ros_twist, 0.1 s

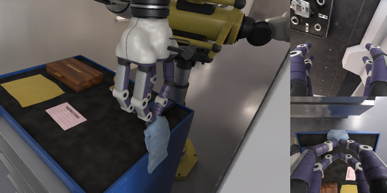R 845 62 102, 3 8 -100, 97 -24 1, 0, tips 29 -14 232, 29 12 232, -29 9 231, -29 -10 231. L 517 867 134, 0 0 -100, 0 -100 0, 202, tips 29 117 235, 29 -117 234, -29 -117 234, -29 117 234. Camera 1249 206 417, -79 -29 -54, -40 91 10

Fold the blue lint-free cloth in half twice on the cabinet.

right_twist: {linear: {x: -0.025, y: -0.104, z: -0.065}, angular: {x: -0.11, y: 0.04, z: 0.00}}
right_gripper: {position: 0.000}
right_thumb: {thumb_x: 0.000, thumb_y: 0.000, thumb_z: 0.000}
right_index: {index_x: 0.000, index_y: 0.000, index_z: 0.000}
right_middle: {middle_x: 0.000, middle_y: 0.000, middle_z: 0.000}
right_ring: {ring_x: 0.000, ring_y: 0.000, ring_z: 0.000}
left_twist: {linear: {x: -0.002, y: 0.000, z: 0.000}, angular: {x: 0.00, y: 0.00, z: 0.00}}
left_gripper: {position: 0.202}
left_thumb: {thumb_x: 0.000, thumb_y: 0.000, thumb_z: 0.000}
left_index: {index_x: 0.000, index_y: 0.000, index_z: 0.000}
left_middle: {middle_x: 0.000, middle_y: 0.000, middle_z: 0.000}
left_ring: {ring_x: 0.000, ring_y: 0.000, ring_z: 0.000}
